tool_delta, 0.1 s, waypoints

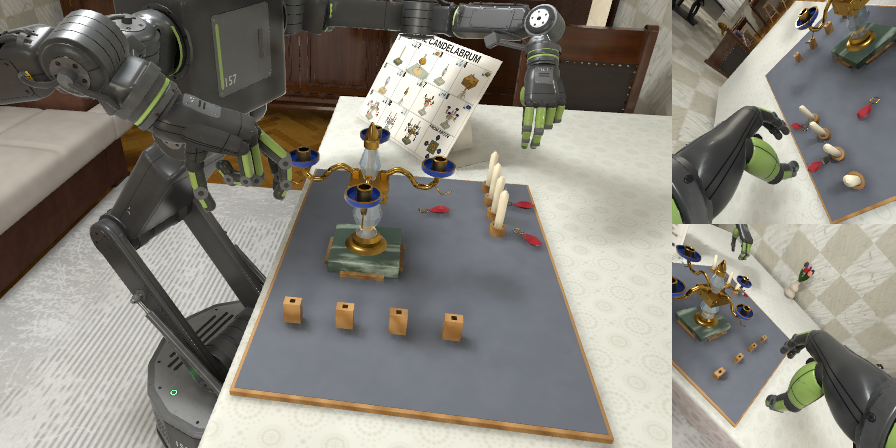R -108 317 556, 17 98 3, 97 -17 15, 70, tips 15 4 124, 24 89 125, 6 89 125, -10 40 66, -21 39 60. L 399 432 1008, 4 100 -1, 17 0 98, 44, tips 15 -19 124, 23 -78 125, 6 -78 125, -10 -40 65, -21 -39 59. Base. Camera 616, 1 54 84, 100 -1 0

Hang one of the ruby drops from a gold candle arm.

R500500500499500500501t500500500r500500499l500500500 L474508566500499499499t500501500i500502500m500502499r500500501l501500500 B500500500
